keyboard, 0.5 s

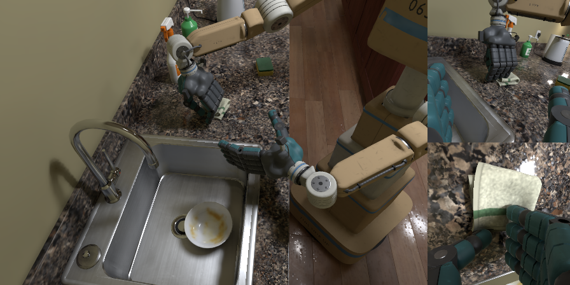R -88 745 780, 22 97 -7, 92 -23 -33, 21, tips 0 -25 180, 43 22 183, 14 22 183, -14 22 183, -43 22 183. L 65 659 569, -57 11 81, 78 -23 58, 156, tips 0 97 180, 43 -93 183, 14 -93 183, -14 -93 183, -43 -93 183. Camera 1650, -6 77 64, 100 8 0

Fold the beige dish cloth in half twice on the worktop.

R> d4 s1 j1 z13 thumb 0 2 0
